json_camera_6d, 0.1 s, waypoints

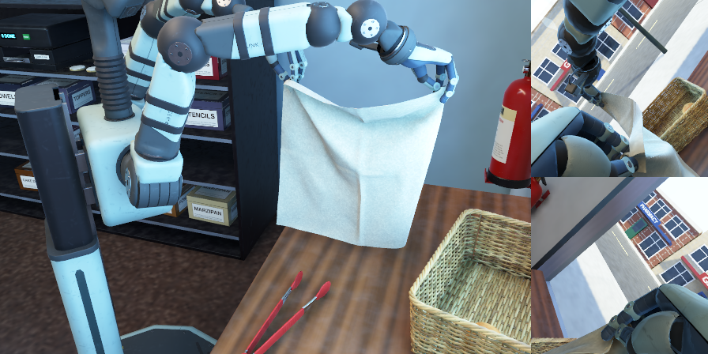R 306 -148 854, 34 81 48, 93 -37 -2, 0, tips 11 53 97, 18 40 103, 2 49 106, -11 41 102. L 50 -192 947, 31 91 29, -81 9 58, 0, tips 13 -36 103, 18 -47 105, 4 -45 104, -10 -42 102. Camera 673, -4 -89 -46
{"right": {"position": [0.306, -0.148, 0.854], "rotation": [-0.163, -0.454, 0.876, 0.927, -0.374, -0.021], "gripper": 0.000, "thumb": [0.011, 0.053, 0.097], "index": [0.018, 0.040, 0.103], "middle": [0.002, 0.049, 0.106], "ring": [-0.011, 0.041, 0.102]}, "left": {"position": [0.050, -0.192, 0.947], "rotation": [-0.505, 0.412, -0.758, -0.807, 0.087, 0.585], "gripper": 0.000, "thumb": [0.013, -0.036, 0.103], "index": [0.018, -0.047, 0.105], "middle": [0.004, -0.045, 0.104], "ring": [-0.010, -0.042, 0.102]}}

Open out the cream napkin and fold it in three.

{"right": {"position": [0.306, -0.148, 0.854], "rotation": [-0.164, -0.453, 0.876, 0.927, -0.374, -0.021], "gripper": 0.000, "thumb": [0.014, 0.051, 0.098], "index": [0.017, 0.038, 0.102], "middle": [0.004, 0.041, 0.103], "ring": [-0.011, 0.041, 0.102]}, "left": {"position": [0.051, -0.192, 0.947], "rotation": [-0.505, 0.412, -0.759, -0.807, 0.087, 0.584], "gripper": 0.000, "thumb": [0.014, -0.043, 0.101], "index": [0.017, -0.041, 0.103], "middle": [0.004, -0.044, 0.103], "ring": [-0.010, -0.042, 0.102]}}
